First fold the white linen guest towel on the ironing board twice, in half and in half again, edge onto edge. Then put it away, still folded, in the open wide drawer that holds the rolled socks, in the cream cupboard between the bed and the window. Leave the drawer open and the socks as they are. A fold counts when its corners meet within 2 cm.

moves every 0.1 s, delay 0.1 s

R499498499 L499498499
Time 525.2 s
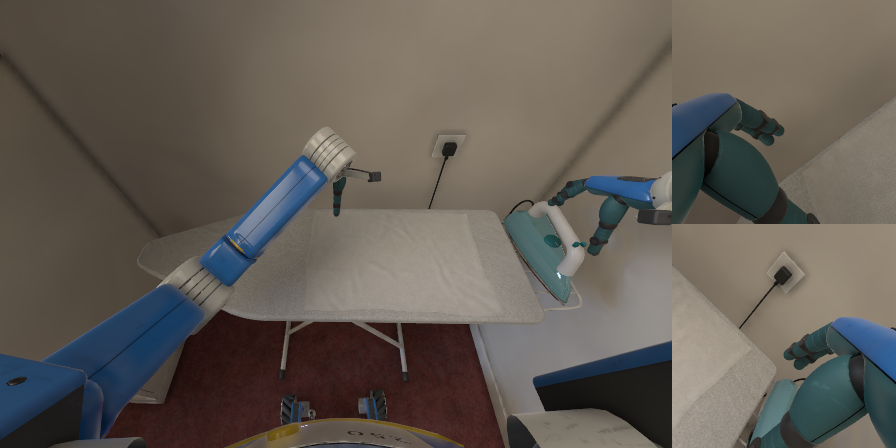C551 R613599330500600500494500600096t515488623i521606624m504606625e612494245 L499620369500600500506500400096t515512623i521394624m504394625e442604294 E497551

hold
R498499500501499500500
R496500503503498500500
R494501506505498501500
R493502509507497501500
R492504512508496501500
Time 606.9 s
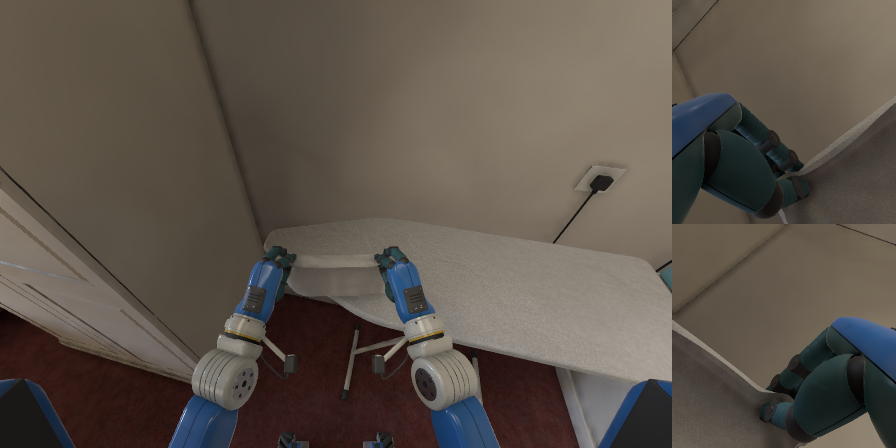C545 R523607331475537589490407536000t515533623i521546624m504545625e561629203 L477607331523537590491593464000t516467624i522453624m504455624e440629202 E500545

B504525554
B504528559
B505529561
R498498499 B505531564
B505533569
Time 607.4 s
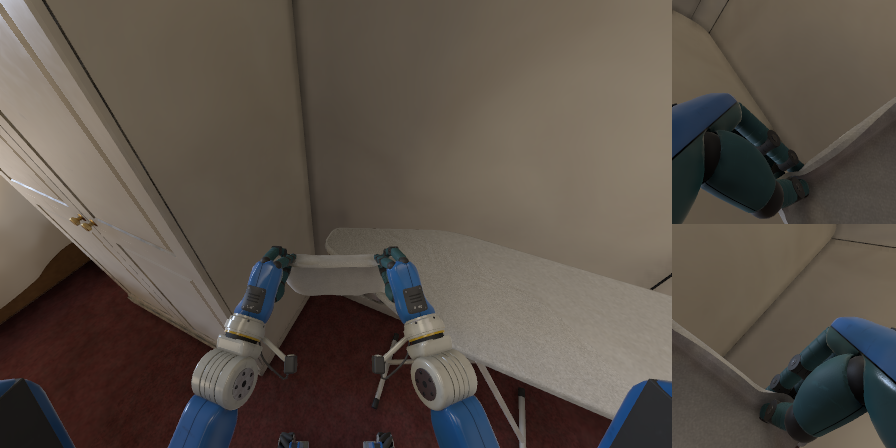C545 R523607331476538589490407536000t516533623i521546624m504545625e561629203 L477607331523537590491593464000t516467624i522453624m504455624e440629202 E500545

B505534573
B505535575
B505537577
B505538580
B505540583
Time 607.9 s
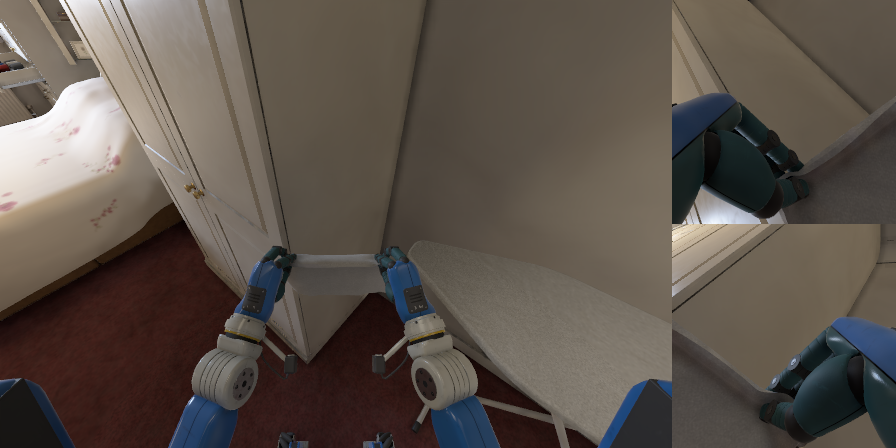C545 R523607331476538589490407536000t516533623i521546624m504545625e561629203 L477607331523537590491593464000t516467624i522453624m504455624e440629202 E500545

B505541585
B506541586
B506541587
B505542588
B505542588
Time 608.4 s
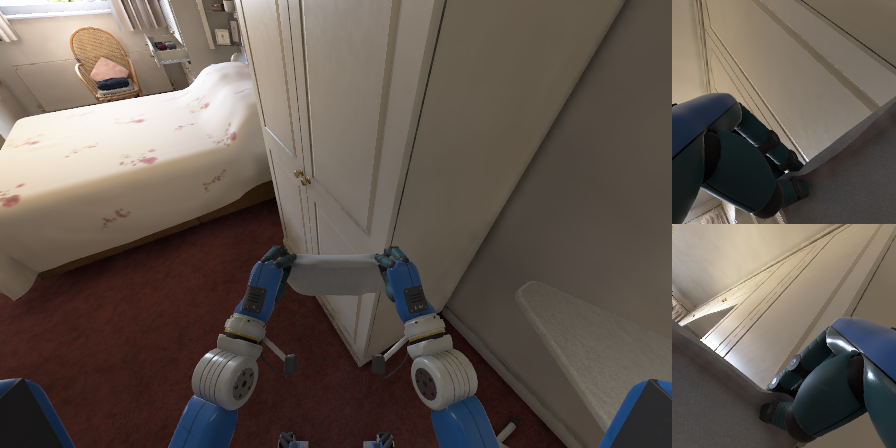C545 R523607331476538589490407536000t516533624i521546624m504545625e561629202 L477607331523538590491593464000t516467624i522453624m504455624e440629201 E500545

B506542589
B506542589
B505543589
B505543588
B505542588
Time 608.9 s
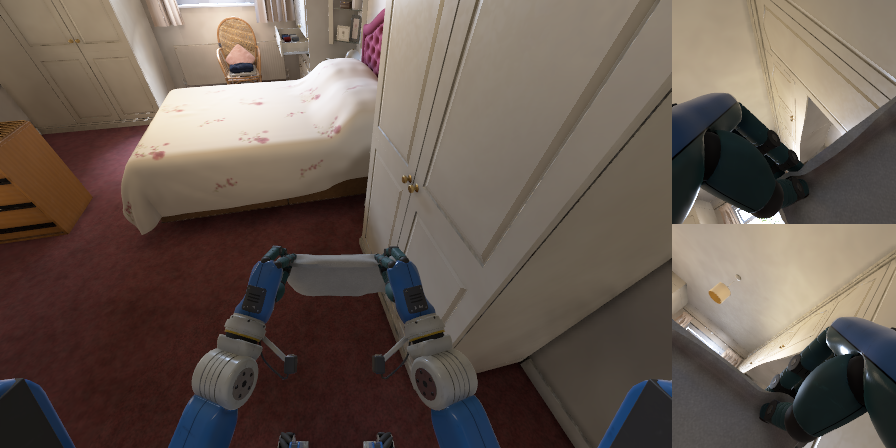C545 R523607331476538589490407536000t516533624i521546624m504544625e561629202 L477607331523538590491593464000t516467624i522453624m504455624e439629201 E500545

B505540586
B506540584
B506539583
B505538579
B505537578
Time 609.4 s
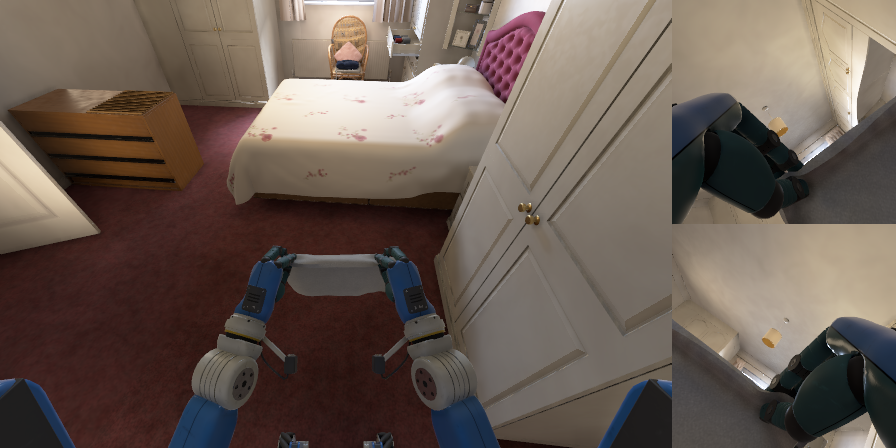C545 R523607331476538589490407536000t516533624i521546624m504544625e562629202 L477607331523538590491593464000t516467624i522453624m504455624e440629201 E500545

B505536576
B505534572
B505533569
B505532566
B504529561
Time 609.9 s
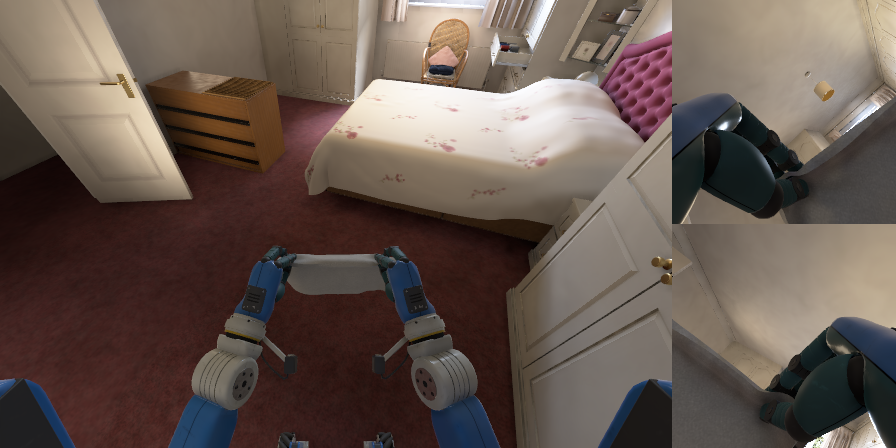C545 R523607331476538589490407536000t516533624i521546624m504544625e562629203 L477607331523537590491593464000t516467624i522453624m504455624e440629202 E500545

B504528558
B504525554
B504523549
B504521544
B503519539
